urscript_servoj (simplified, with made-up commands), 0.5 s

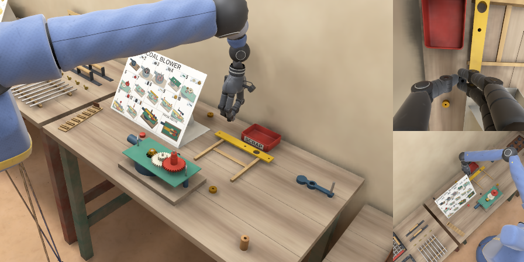R joints 99 22 -122 72 -67 18 -46, 919 -192 85, -5 -1 -100, -99 -12 5, 0, tips 0 -10 175, 15 7 177, -15 7 176. Torso joints 759. Base. Camera -59 -1086 889, 55 62 -56, 76 -65 4
servoj([1.7297, 0.3845, -2.1341, 1.2642, -1.1628, 0.3145, -0.8026])
rq_move(255)
set_thumb([0.000, -0.010, 0.175])
set_index([0.015, 0.007, 0.177])
set_middle([-0.015, 0.007, 0.176])
set_torso([0.759])
set_base([0.000, 0.000, 0.0000])

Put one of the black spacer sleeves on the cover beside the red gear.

servoj([1.8134, 0.5530, -2.1079, 1.5427, -1.2024, 0.2513, -0.7251])
set_thumb([0.000, -0.007, 0.173])
set_index([0.015, 0.005, 0.176])
set_middle([-0.015, 0.005, 0.175])
set_base([0.000, 0.000, 0.0002])
